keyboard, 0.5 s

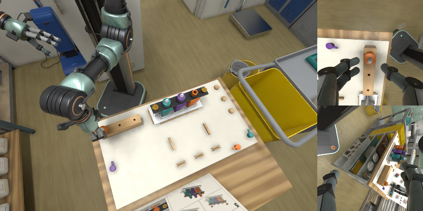R -432 496 462, 74 65 -15, 63 -76 -17, 126, tips 0 -75 146, 12 74 147, -12 74 147. L -204 550 134, 0 100 0, -38 0 93, 44, tips 0 31 145, 12 -30 147, -12 -30 147. Base. Camera 692, 5 92 38, 100 -5 0

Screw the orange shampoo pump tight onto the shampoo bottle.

L> a3 f14
